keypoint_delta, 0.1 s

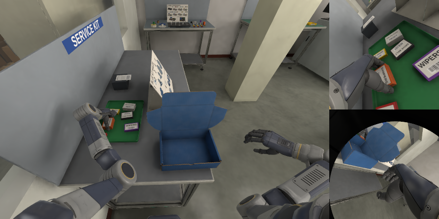R 395 537 305, -29 87 40, -69 -48 53, 44, tips 15 18 125, 21 76 126, 4 77 126, -13 77 122, -27 79 109. L -325 603 493, 0 100 1, 7 1 -100, 77, tips 15 -3 127, 21 -92 128, 4 -96 126, -13 -98 122, -28 -98 106. Base. Camera 1475, 0 71 71, 100 0 0

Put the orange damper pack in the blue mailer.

R500500500496498503503502498t500500500i500500500m500499500r500499500l500500500 L500502500498500520501500479t501482500i500507500m500504500r500504500l500503501 B500500500
